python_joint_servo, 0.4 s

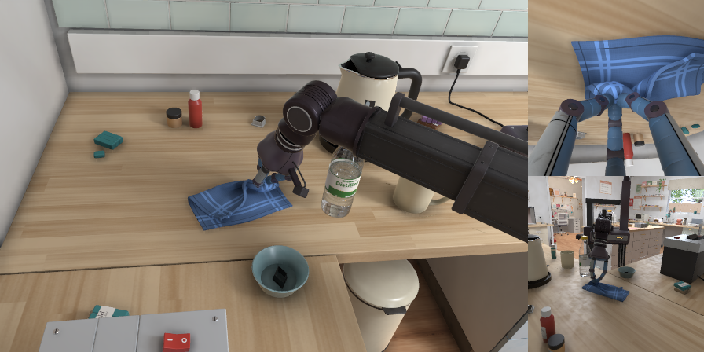R joints -2 132 135 -7 -67 -30, 852 0 47, 39 -10 -92, 78 57 27, 0, tips 0 -10 147, 7 4 147, -4 1 146. Torso joints 652. Camera 484 544 623, 42 -63 -66, -79 -61 7
arm.servo_j([-0.035, 0.132, 0.135, -0.122, -1.175, -0.531])
arm.gripper.move(0.000)
arm.move_thumb(0.000, -0.010, 0.147)
arm.move_index(0.007, 0.004, 0.147)
arm.move_middle(-0.004, 0.001, 0.146)
torso.move(0.652)

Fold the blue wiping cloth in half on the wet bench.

arm.servo_j([-0.025, 0.146, 0.148, -0.076, -1.306, -0.527])
arm.move_thumb(0.000, -0.007, 0.145)
arm.move_index(0.003, 0.002, 0.145)
arm.move_middle(0.000, -0.001, 0.144)
